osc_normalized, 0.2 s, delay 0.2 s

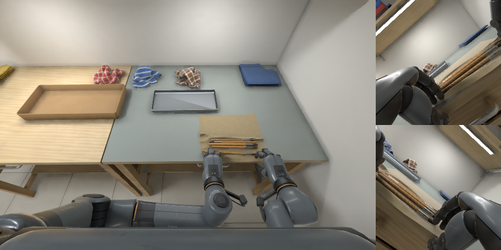R 377 -290 16, 50 0 -87, 87 0 50, 24, tips 17 26 124, 25 67 124, 6 67 124, -13 40 66. L 385 -101 5, 50 0 -86, -86 0 -50, 25, tips 17 -27 124, 25 -67 125, 6 -69 125, -13 -41 66. Base. Head 0 54. Camera 122 0 629, 58 0 -81, 0 -100 0

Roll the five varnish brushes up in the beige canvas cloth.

[0.000, 0.000, 0.000, 0.000, 0.000, 0.000, 0.48, 0.000, 0.000, 0.000, 0.000, 0.000, 0.000, 0.000, 0.000, 0.000, 0.000, 0.000, 0.000, -0.024, 0.004, 0.003, 0.000, 0.000, 0.000, 0.67, 0.003, -0.010, -0.004, 0.000, 0.000, 0.000, 0.000, 0.000, 0.000, 0.000, 0.000, 0.000, 0.000, 0.000, 0.000, 0.000, 0.000]
